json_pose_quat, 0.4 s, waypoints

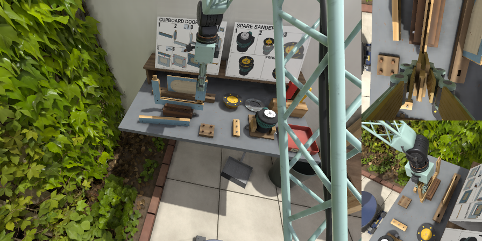R 794 274 1024, 0 0 -100, 100 1 0, 19. Camera 56 226 1582, 64 14 -75, 21 -98 0
{"arm": {"position": [0.794, 0.274, 1.024], "rotation": [0.000, 0.705, 0.709, 0.000], "gripper": 0.019}}

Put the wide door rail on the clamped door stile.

{"arm": {"position": [0.796, 0.276, 1.016], "rotation": [-0.002, 0.705, 0.709, -0.004], "gripper": 0.000}}
